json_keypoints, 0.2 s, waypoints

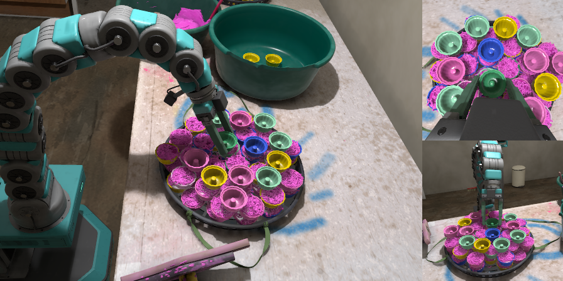R 593 -62 842, 45 -16 -88, -33 -94 0, 57. Camera 454 -665 1475, 12 68 -72, 99 -7 10
{"arm": {"points": [538.4, -43.3, 947.3, 605.5, -25.9, 842.0, 580.2, -98.4, 842.0]}}

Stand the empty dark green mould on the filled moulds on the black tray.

{"arm": {"points": [538.3, -43.1, 945.7, 607.6, -19.2, 840.4, 577.8, -105.0, 840.5]}}
